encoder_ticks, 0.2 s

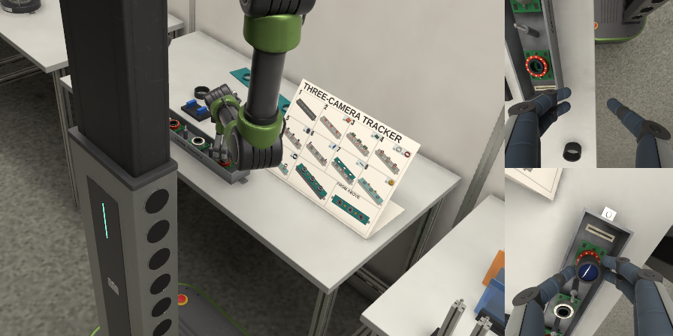R joints -61 -3 83 -26 -48 -138, 311 119 63, -1 -1 -100, -86 -50 1, 38, tips 0 -29 146, 12 27 147, -12 27 146. L joints 43 -16 102 -32 -111 -55, 208 416 101, 0 0 -100, -99 13 0, 52, tips 0 35 145, 12 -34 146, -12 -34 147. Torso joints 816. Base. Camera -641 -856 1123, 58 52 -63, 71 -70 8
1356,2017,2994,1754,1496,480,38,0,-29,146,12,27,147,-12,27,146,2540,1866,3206,1682,789,1418,52,0,35,145,12,-34,146,-12,-34,147,816,0,0,2048

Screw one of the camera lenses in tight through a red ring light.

1378,2003,3007,1849,1558,313,38,0,-28,145,12,27,147,-12,26,146,2540,1866,3206,1682,789,1418,52,0,35,146,12,-34,147,-12,-34,147,816,0,0,2048
